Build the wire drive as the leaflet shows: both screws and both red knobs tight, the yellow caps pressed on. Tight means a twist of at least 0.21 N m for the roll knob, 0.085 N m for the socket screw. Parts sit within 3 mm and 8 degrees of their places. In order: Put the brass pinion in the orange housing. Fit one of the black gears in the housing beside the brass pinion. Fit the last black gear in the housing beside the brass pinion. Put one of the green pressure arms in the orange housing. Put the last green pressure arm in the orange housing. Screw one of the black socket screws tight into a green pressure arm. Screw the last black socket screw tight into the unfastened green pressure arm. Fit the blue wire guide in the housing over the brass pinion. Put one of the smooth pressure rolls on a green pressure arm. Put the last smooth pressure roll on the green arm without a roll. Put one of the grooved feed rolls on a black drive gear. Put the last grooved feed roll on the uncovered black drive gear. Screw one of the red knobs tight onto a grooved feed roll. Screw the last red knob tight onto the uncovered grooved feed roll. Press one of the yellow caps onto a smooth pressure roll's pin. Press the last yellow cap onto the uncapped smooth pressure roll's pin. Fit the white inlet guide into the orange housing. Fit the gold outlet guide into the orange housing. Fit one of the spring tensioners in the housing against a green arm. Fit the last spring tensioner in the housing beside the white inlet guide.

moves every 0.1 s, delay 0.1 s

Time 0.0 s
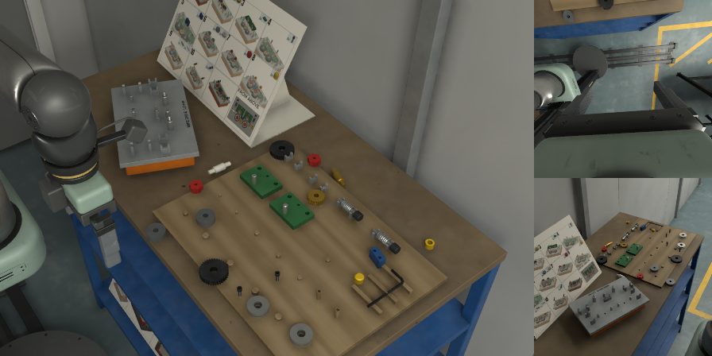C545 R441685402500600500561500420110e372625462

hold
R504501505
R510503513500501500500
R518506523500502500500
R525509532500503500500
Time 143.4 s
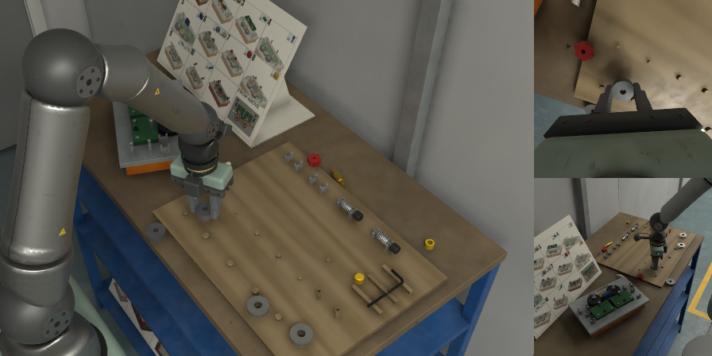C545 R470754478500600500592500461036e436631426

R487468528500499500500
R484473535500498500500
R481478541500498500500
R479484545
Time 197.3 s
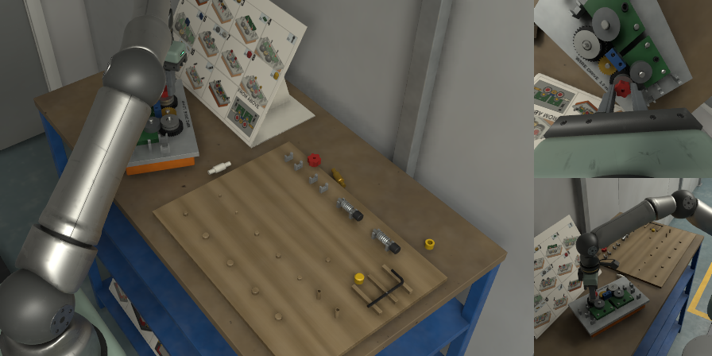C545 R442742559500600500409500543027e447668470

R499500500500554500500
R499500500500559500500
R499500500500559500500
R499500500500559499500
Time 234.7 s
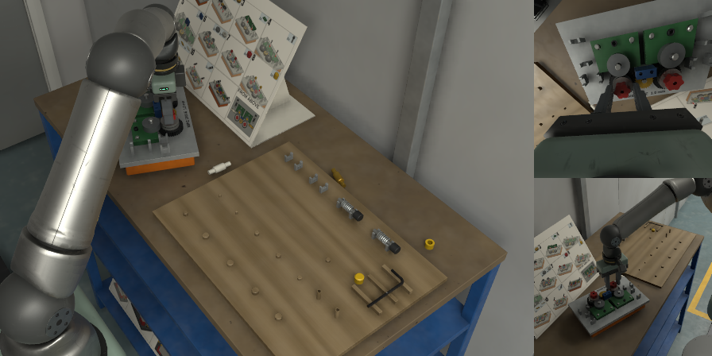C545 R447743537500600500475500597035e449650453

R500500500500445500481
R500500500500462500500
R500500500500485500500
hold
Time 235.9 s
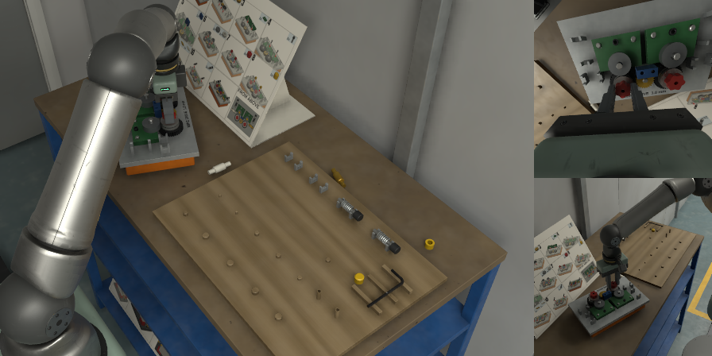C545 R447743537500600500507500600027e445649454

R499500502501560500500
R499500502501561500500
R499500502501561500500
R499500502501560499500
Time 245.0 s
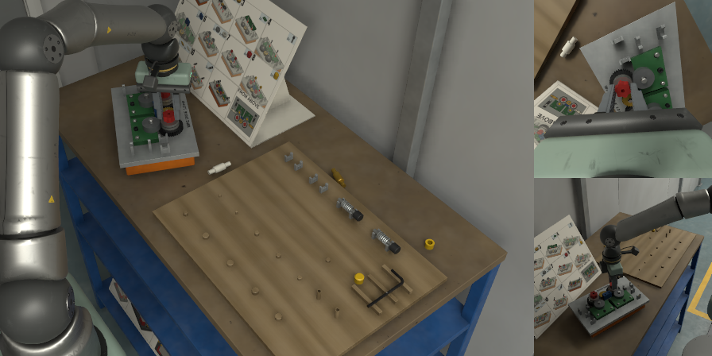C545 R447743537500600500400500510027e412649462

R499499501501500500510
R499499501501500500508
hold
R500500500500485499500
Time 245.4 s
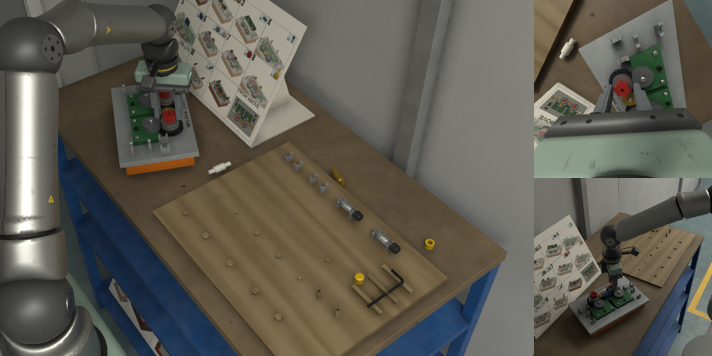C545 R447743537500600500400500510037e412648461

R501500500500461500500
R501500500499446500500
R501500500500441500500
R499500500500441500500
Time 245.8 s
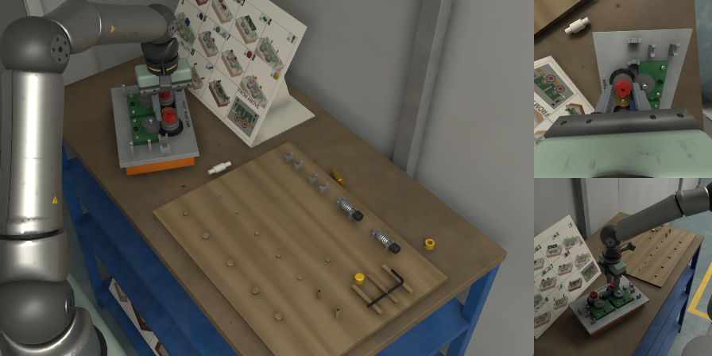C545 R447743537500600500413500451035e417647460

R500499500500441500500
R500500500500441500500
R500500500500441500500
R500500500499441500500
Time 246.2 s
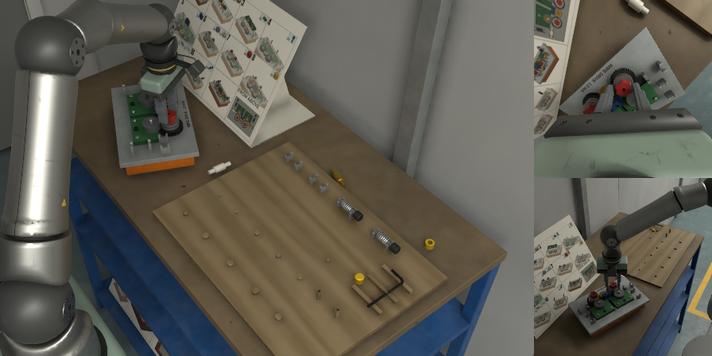C545 R447743537501600500485500401035e424646458

R500500500499441500500
R500500500500441501500
R500500500500441501500
R501500500500441500500
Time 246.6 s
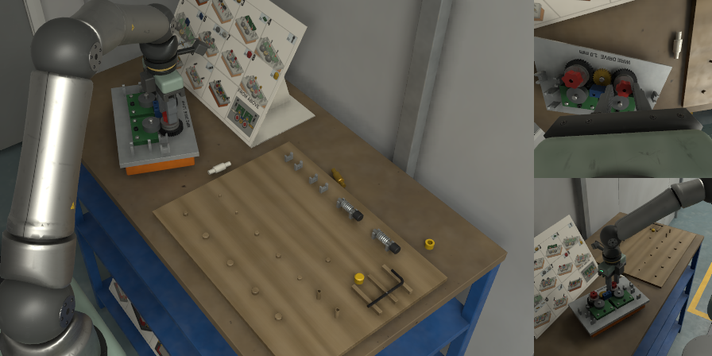C545 R447742537500600500568500427035e430646456

R500500500500441500500
R500500499500441500500
R500501500500441500500
R500501500499441500500
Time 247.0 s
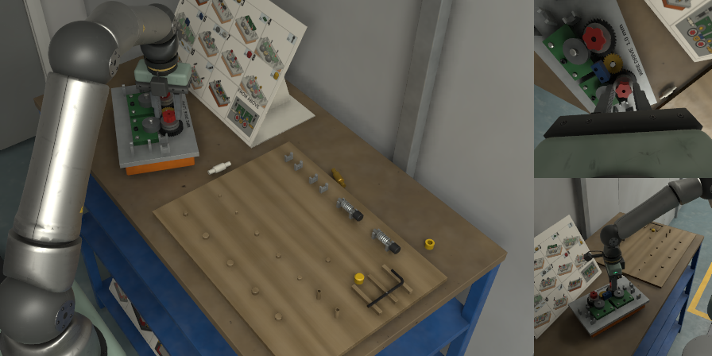C545 R447742537500600500600500508035e437647455

R500500500499441500500
R500499500500442500500
R500500500500442500500
R500501500500441500500
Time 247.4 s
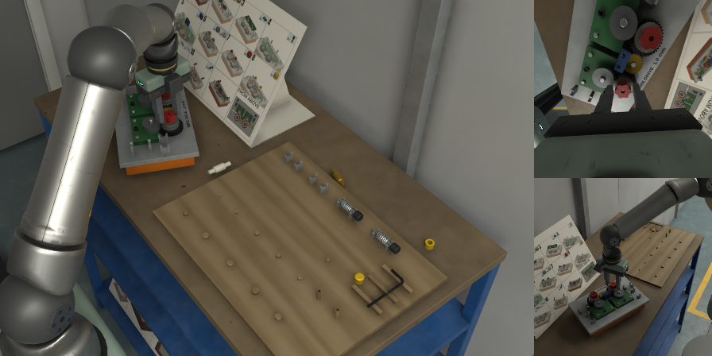C545 R447742537500600500556500583035e444648454

R500500500500441500500
R500500500500441500500
R500500500500441501500
R500500500500441501500
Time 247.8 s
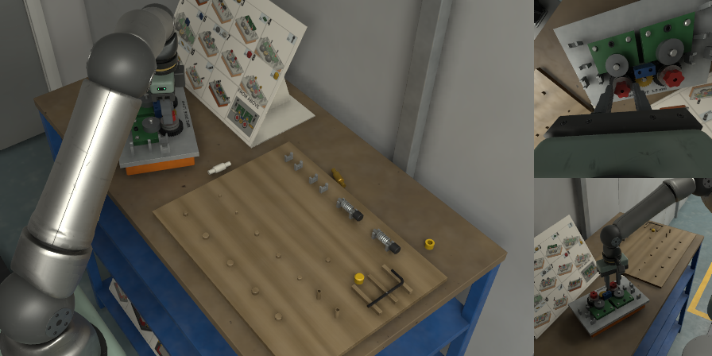C545 R447743537501600500481500598035e449650453

R500500500500441500481
R500500500500457500500
R499500502500481500500
R499500502500511500500
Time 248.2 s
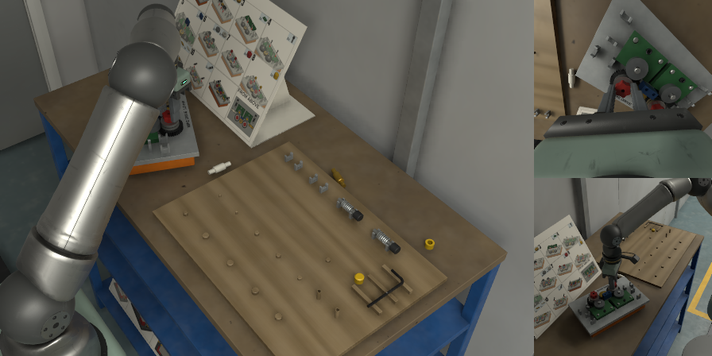C545 R447742537500600500416500554027e456653452

R499500502501540500500
R499500501501556500500
R499500502501560500500
R499500502501560500500
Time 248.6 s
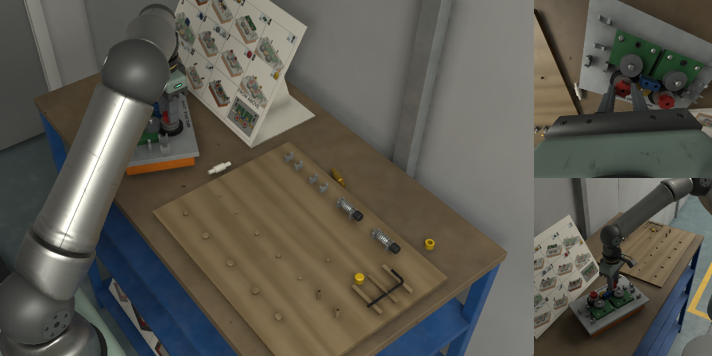C545 R447743537500600500458500591027e450651453

R499500502501561500500
R499500502501561500500
R499500502501560499500
R499500502500560499500
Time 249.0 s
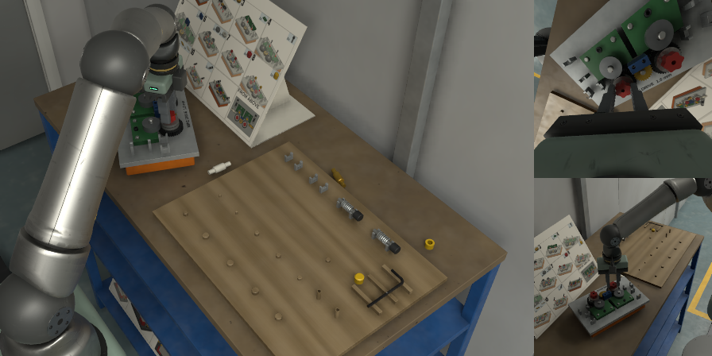C545 R447743537500600500535500594027e445649454

R499500502501560500500
R499500502501561500500
R499500502501561499500
R499500502501560499500
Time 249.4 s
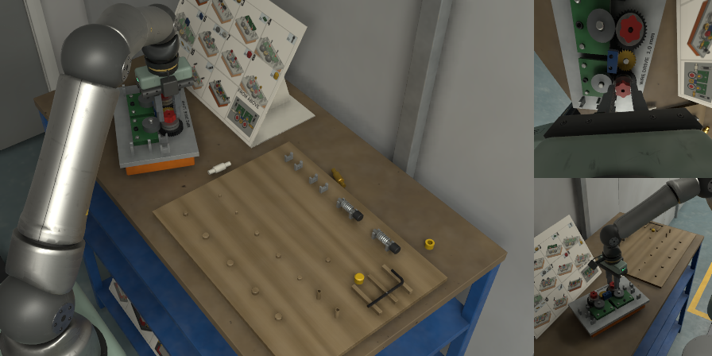C545 R447743537500600499595500531027e438647455

R499500502501560499500
R499500502500560499500
R499500502500561499500
R499500501500561499500
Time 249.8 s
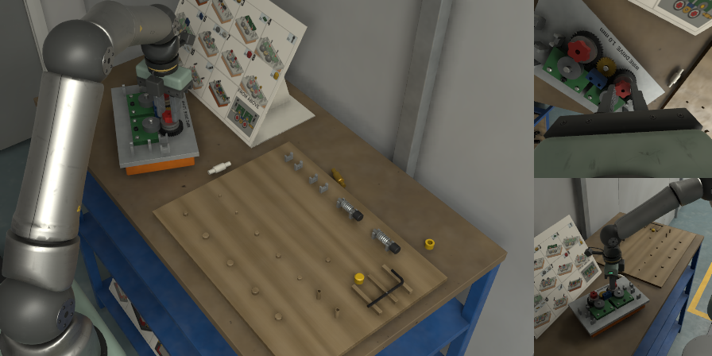C545 R447743537500600499577500436027e430646457

R499500501501561499500
R499500501501561499500
R499500502500561500500
R499500502500561500500
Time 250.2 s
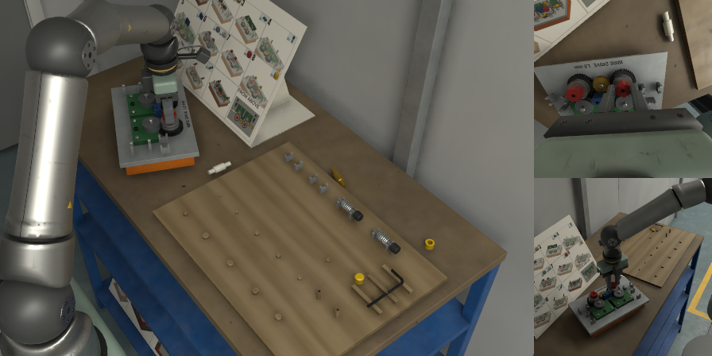C545 R447743537501600500509500400028e425646458

R500500502501562500500
R500499501501563500500
R501499501501562500500
R500499501500561500500
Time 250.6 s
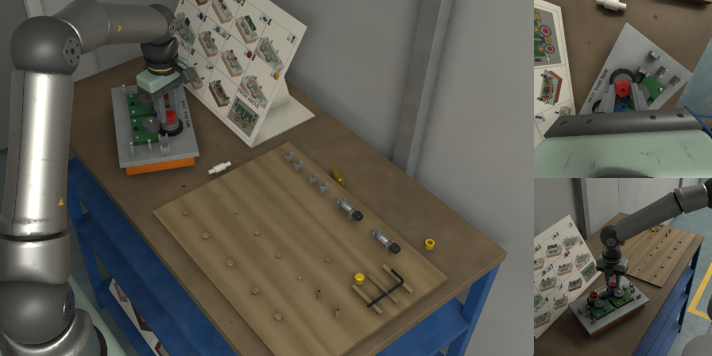C545 R447743537500600500420500440028e417647460

R500500500500561500500
R500500500500545499500
R499500499500521500500
hold
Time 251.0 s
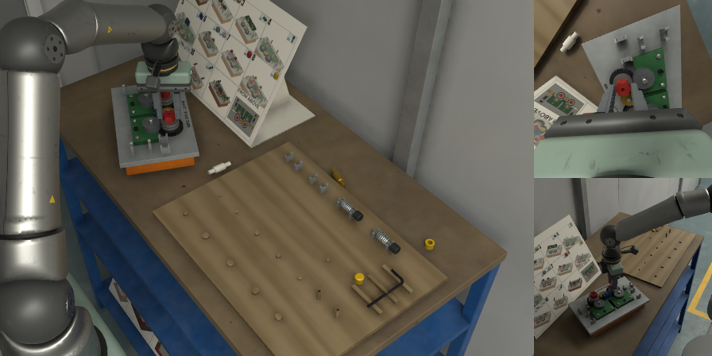C545 R447743537500600500400500505028e412648461

hold
R499500500499500500510
R499500500499500500507
hold
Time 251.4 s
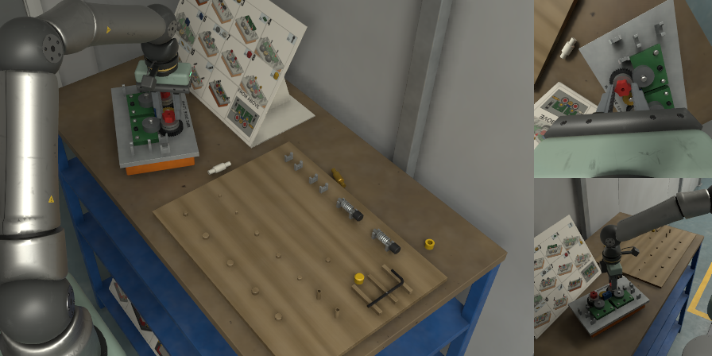C545 R447743537500600500400500510037e412648461

hold
R501497499
R502488498
R507481495501500500500
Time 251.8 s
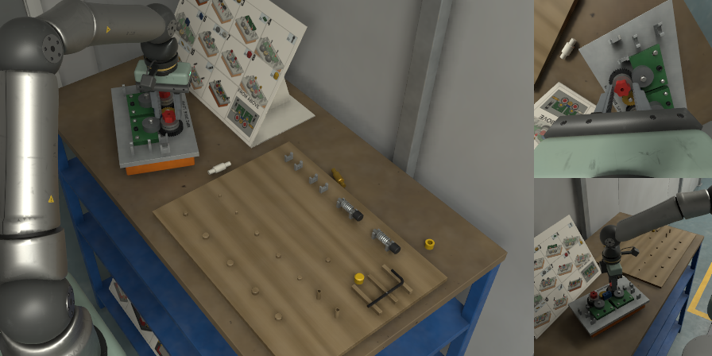C545 R447742537500600500400500510034e412648461

R519485488504499500500
R531492479506499501497
R539498473506499501500
R542501472507498500500
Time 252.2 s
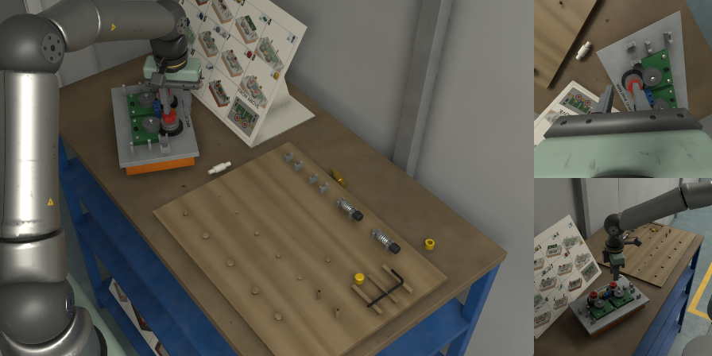C545 R457736530499600506400499509031e418642453

R542502471507498500500
R543502470507498501500
R544504471508498501500
R544504471508498500500
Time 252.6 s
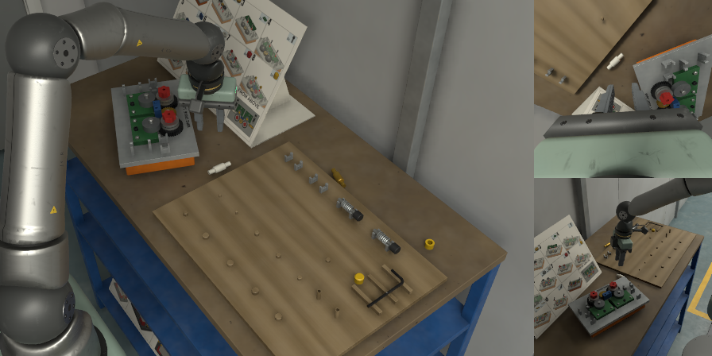C545 R474737519498599516400498506031e424638447

R543504470508499500500
R543505470508499500500
R544505470508498500500
R544505471508498500500
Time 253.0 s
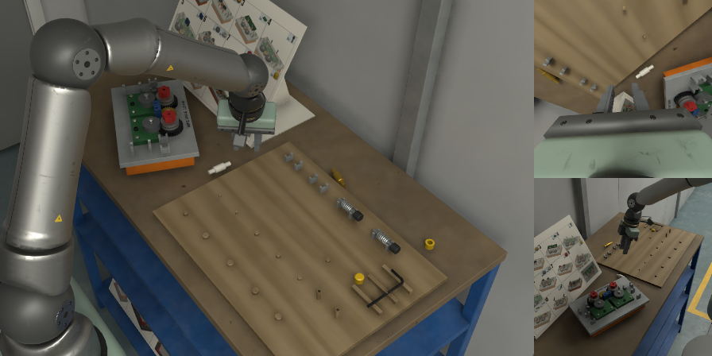C545 R493739506498596528400497503031e435636440

R544505471508499500500
R543505471508499500500e527506492
R544504470508498500500e528508492
R544504470508498500500
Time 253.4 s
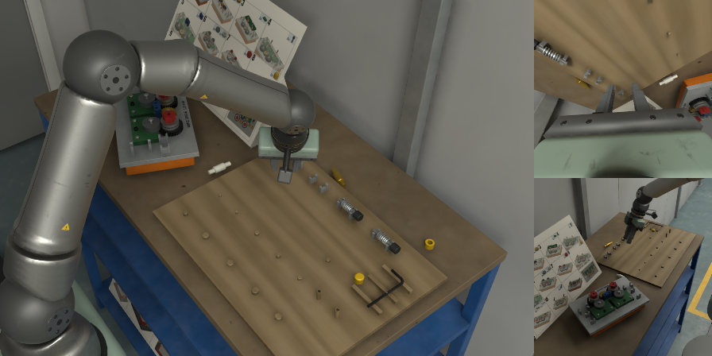C545 R515741492496591540400496500031e450639435

R544504470509498500500
R544503471509499499500
R544504470508499499500
R543504470508498500500
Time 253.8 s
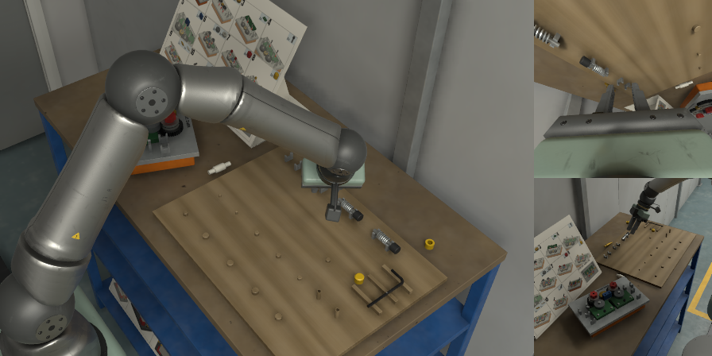C545 R535743479496586552400497497031e465645429

R543503471508498500500
R544503470508499499500
R544504470508499499500
R544504471508499500500
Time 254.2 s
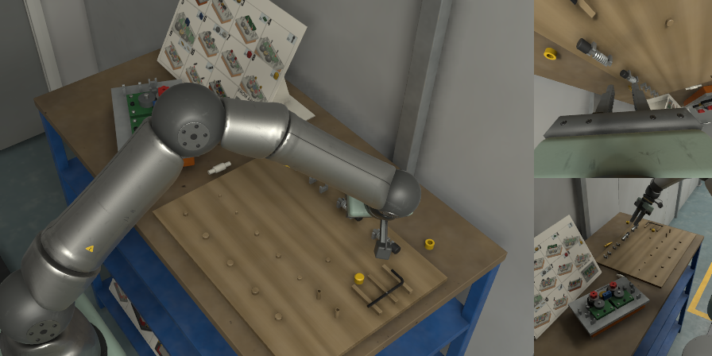C545 R554744466495579561400498494031e481655422

R545505471508499499500
R544508474508499499500
R542513481508499499500
R538517489507499499500
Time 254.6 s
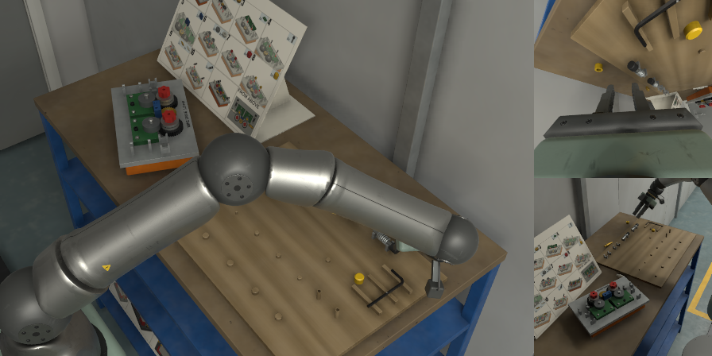C545 R574747454493571570400499492031e496673412

R524518500505500500500
R510515508
R503508508
hold
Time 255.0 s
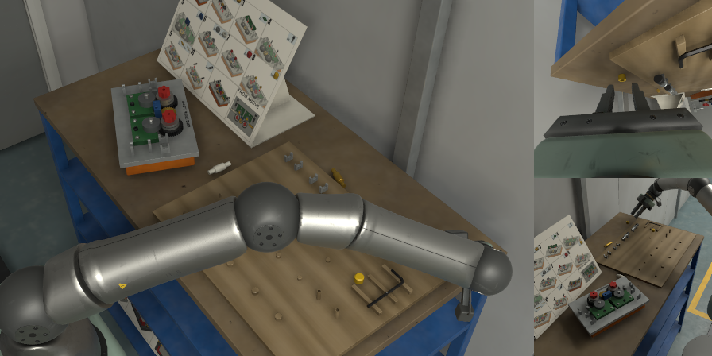C545 R582754454493567574400499491031e501684410

hold
R499500502
R499505507
R498510512
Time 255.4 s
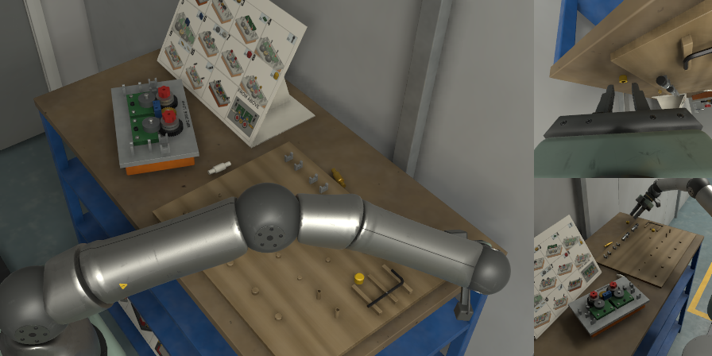C545 R583755455493567574400500491031e502684411

R498512514
R498512513
R499511511
R499509510
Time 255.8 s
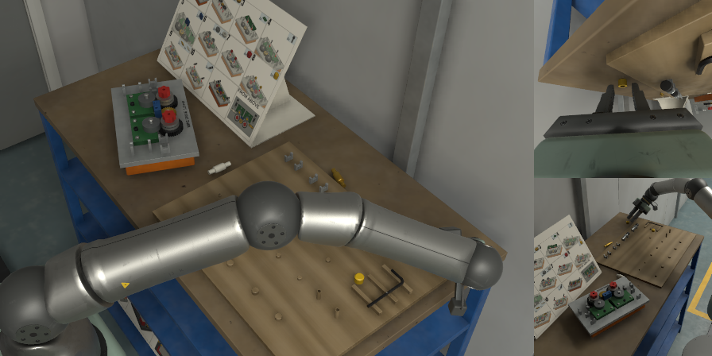C545 R582759461493567574400500491031e502686413

R500505506
hold
hold
R500500499500500499477
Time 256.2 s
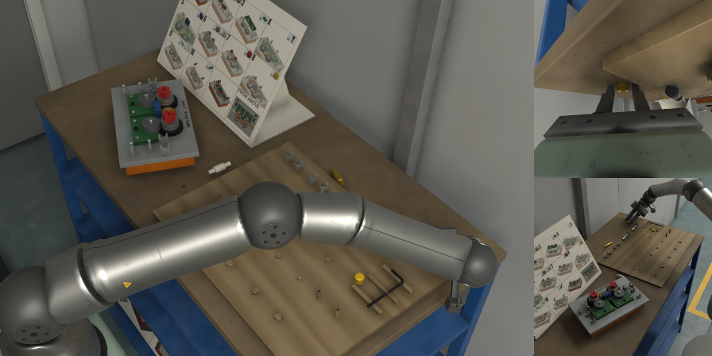C545 R582762463493567574400500491031e502688415

hold
hold
hold
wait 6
R500489500
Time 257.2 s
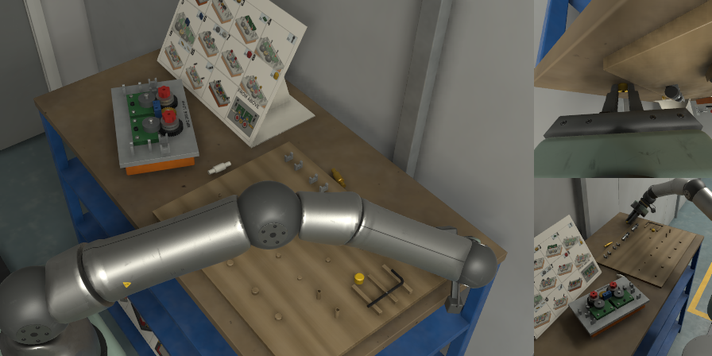C545 R582762463494567574400500491017e502687415

R499477500499499500500
R492469502495498499500e489477510
R483469505490496499500e482469518
R471475508483493497500
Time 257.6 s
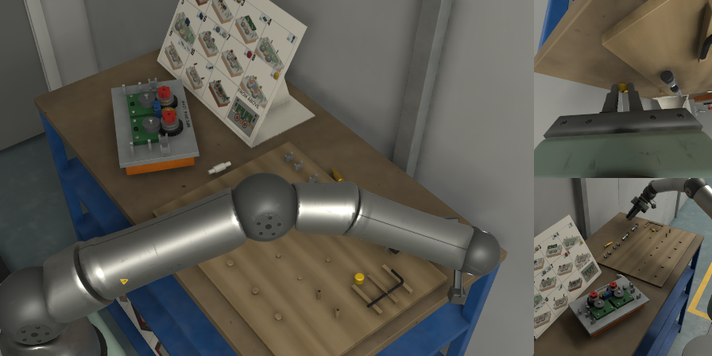C545 R579752464493571570401501489017e497678418

R463484509476490496500
R458491511473489495500
R456496511472488494500
R455500510471488492500
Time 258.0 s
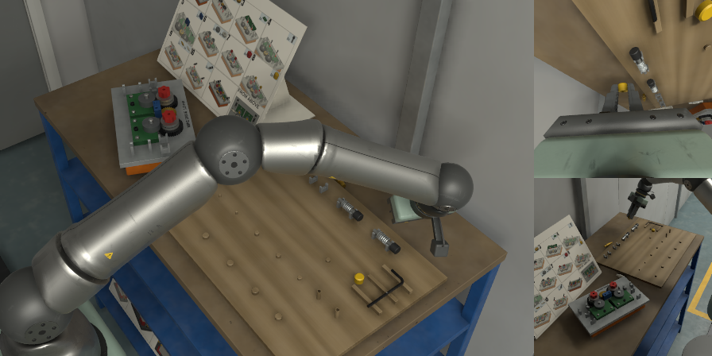C545 R563745468491591541403502475017e481662434

R455502510471489491500
R455502511472489490500
R455502511473488489500
R455504511473488487500
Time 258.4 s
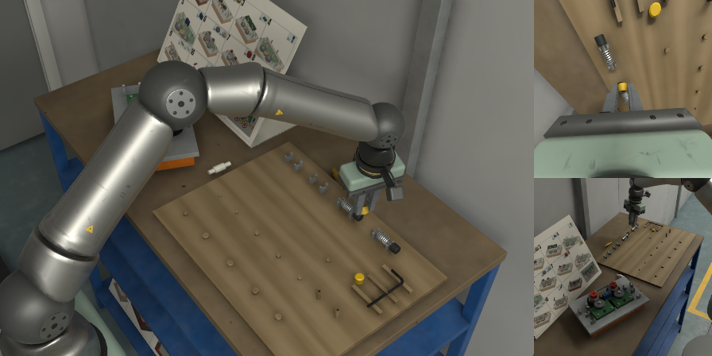C545 R546746472499600505408502460017e465655446

R455506511473488486500
R455507511474489485500
R456509510476489484500e435513537
R460512510478489484500
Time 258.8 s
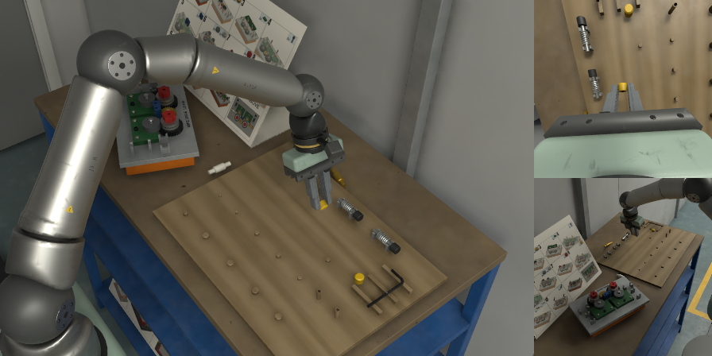C545 R526748476522593469417501444017e439653461

R466516509481491487500
R479519506488494492500
R490519502494497496500
R497512500
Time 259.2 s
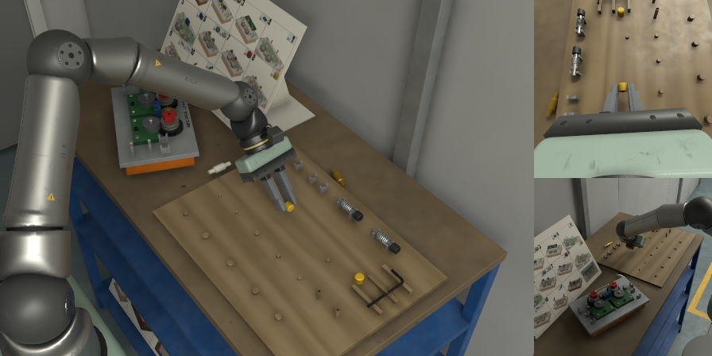C545 R512755479544575451426500433017e417664475

R499504501
hold
hold
hold
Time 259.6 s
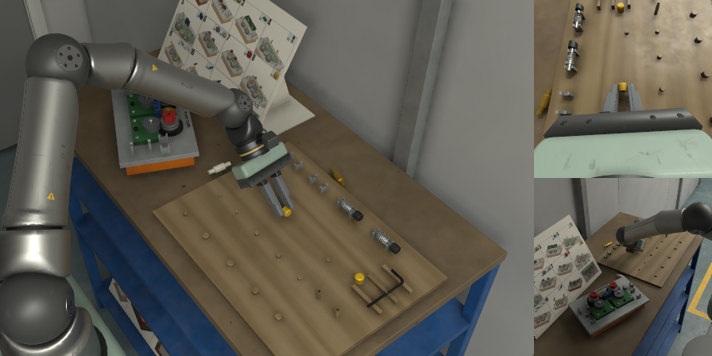C545 R511757479545574450426500433017e416664475

R500502500
R500504500
R500505500
R500504500
hold
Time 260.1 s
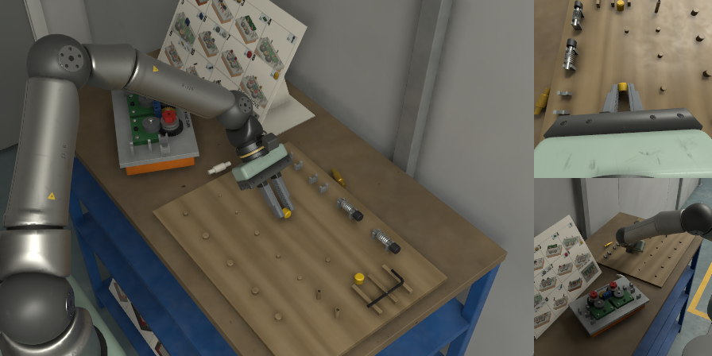C545 R511759479545574450426500433017e417665476

R500501500
hold
hold
R500500500500500500515
hold
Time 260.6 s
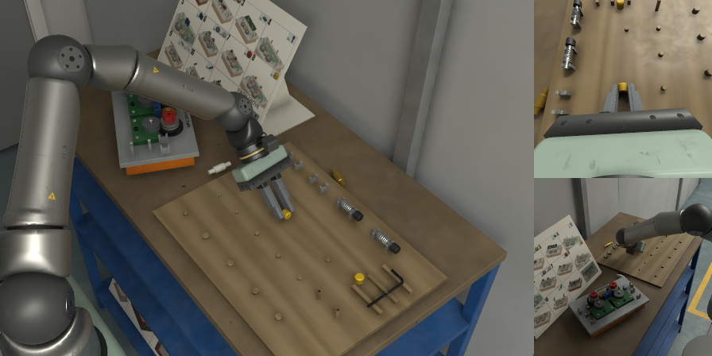C545 R511759479545574450426500433018e417665476

hold
hold
hold
hold
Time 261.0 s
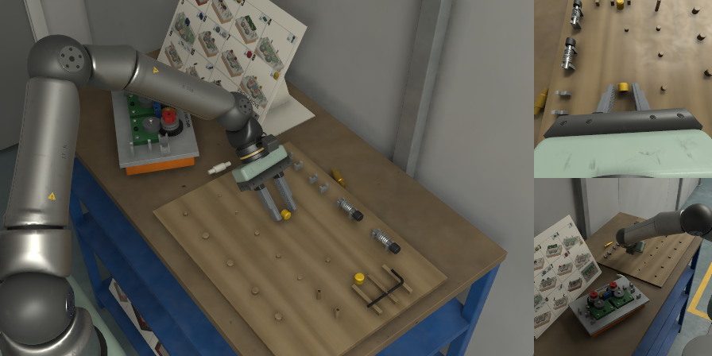C545 R511759479545574450426500433032e417665476

R500500500501500501500
R500499500505500505500
R501497499511500510500
R501495498518500515500
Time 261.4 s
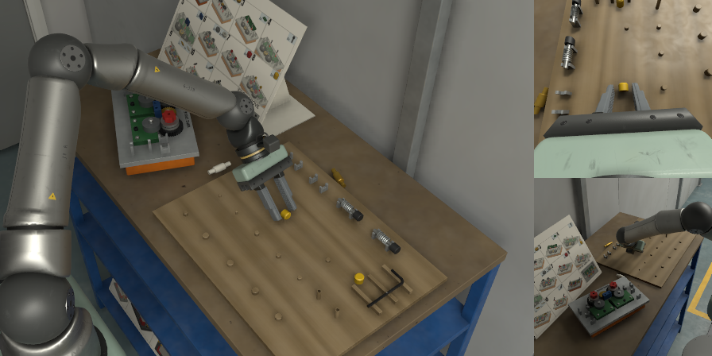C545 R511759480541579455426500433032e421660471

R501493499522500520500
R501495500525500522500
R500498500526501523500
R499498500526500524500
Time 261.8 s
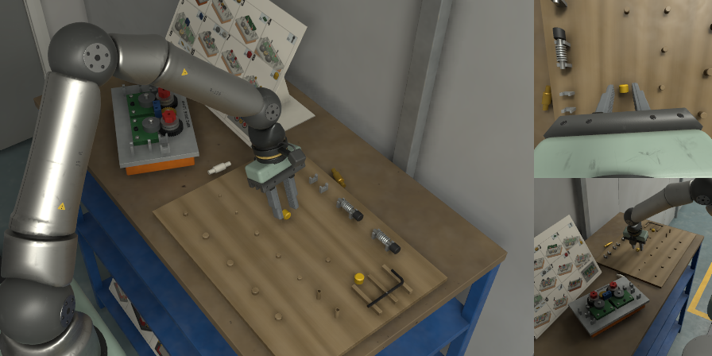C545 R512757479518596480426500433032e435648457

R500498500527500524500
R501498500527500524500
R501499500527500524500
R501501499527500524500
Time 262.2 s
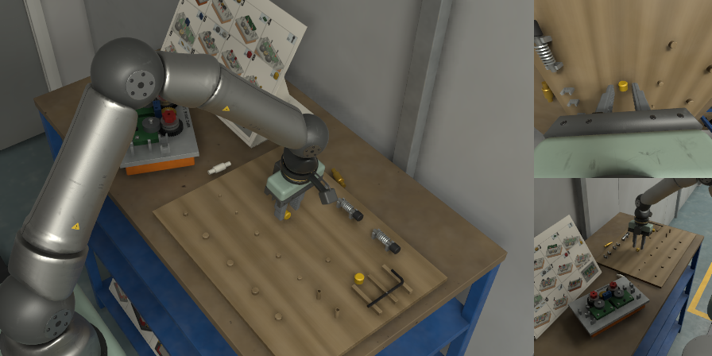C545 R511756479479595523426500433032e460646437

R503501497527500524500
R504501497526500523500
R503501497524500521500
R502501497519500517500
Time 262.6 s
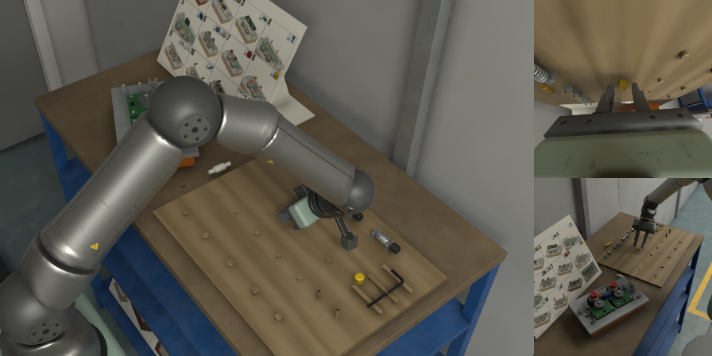C545 R513756478450568554426500433032e480657427

R502500497513500512500
R501500499507501506500
hold
R499500500
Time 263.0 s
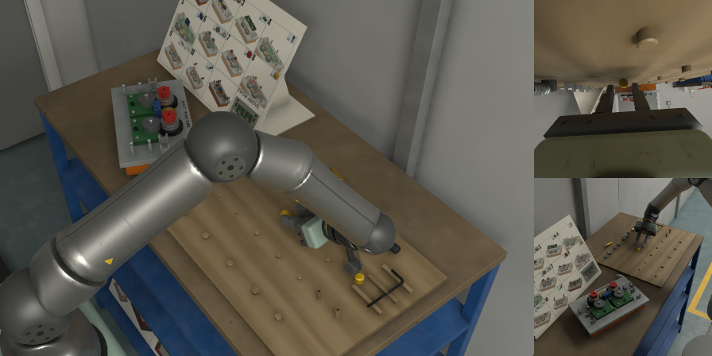C545 R514756477442550564426500433032e486662423

hold
R500501500
R497503502
R495505505
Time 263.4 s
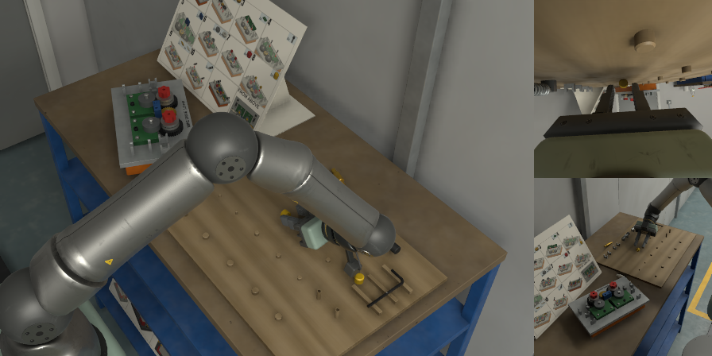C545 R513757477442550564426500433032e486662423

R494505506
R495505505
hold
hold
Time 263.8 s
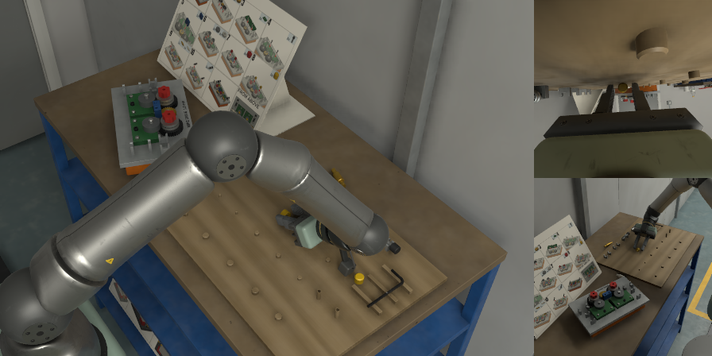C545 R511758479442550564426500433032e486663424

R500500500500499500476
hold
hold
hold
